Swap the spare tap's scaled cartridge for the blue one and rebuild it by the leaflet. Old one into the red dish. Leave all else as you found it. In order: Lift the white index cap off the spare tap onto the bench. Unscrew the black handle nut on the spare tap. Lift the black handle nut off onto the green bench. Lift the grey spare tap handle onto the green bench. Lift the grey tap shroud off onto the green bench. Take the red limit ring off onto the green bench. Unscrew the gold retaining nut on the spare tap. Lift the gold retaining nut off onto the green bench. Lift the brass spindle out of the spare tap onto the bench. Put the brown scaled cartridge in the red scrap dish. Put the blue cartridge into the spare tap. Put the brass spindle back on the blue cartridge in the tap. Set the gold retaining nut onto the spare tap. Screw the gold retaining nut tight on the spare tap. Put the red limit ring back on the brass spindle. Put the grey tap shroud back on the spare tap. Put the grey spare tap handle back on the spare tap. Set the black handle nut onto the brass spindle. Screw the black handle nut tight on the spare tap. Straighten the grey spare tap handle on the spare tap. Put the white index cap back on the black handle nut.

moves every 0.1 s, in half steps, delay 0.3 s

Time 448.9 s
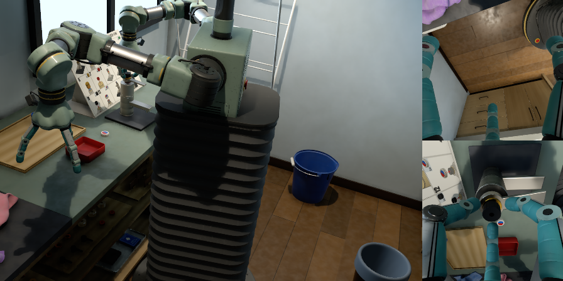C530 R433696713500600500542500409040t500472647i524514646m476514647e496628746 L422663496500600500515500599142t500582647i571459647m429459647e419612565

R502498497500646500500
R502498497500646500500
R502496497500646500500e494512499
R501498498500620500500t500505500i496498500m504497500
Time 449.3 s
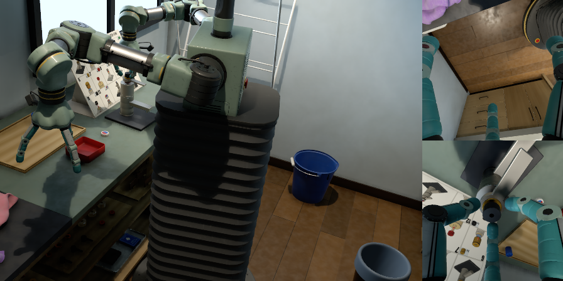C530 R433695713500600500466500406040t500472647i524514646m476514647e496630746 L422663496500600500515500599142t500582647i571459647m429459647e419612565

R503496499500574500500
R503496499500532500500t500505500m505497500
Rt500505500i496498500m505498500
Rt500505500m505498500
